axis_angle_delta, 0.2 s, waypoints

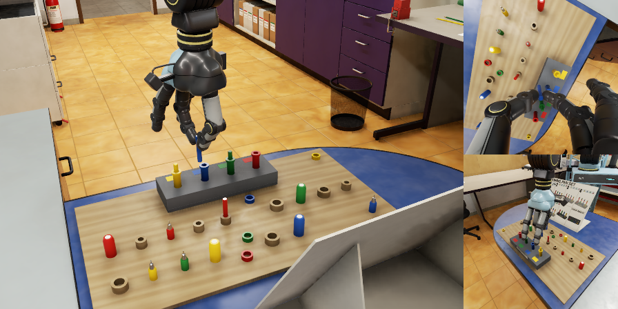R 701 -256 173, 6 -2 -100, 94 -33 7, 4, tips 0 -15 176, 30 95 176, 0 12 178, -30 95 176. Camera 254 378 566, 44 -75 -49, -87 -49 -3

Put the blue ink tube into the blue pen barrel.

position: 2.0 -4.0 -0.5; rotation: -0.01 -0.02 -1.00 17.7; gripper: 0.0; thumb: 0.0 0.7 -0.3; index: 0.0 0.0 0.0; middle: 0.0 -1.2 -0.5; ring: 0.0 0.0 0.0
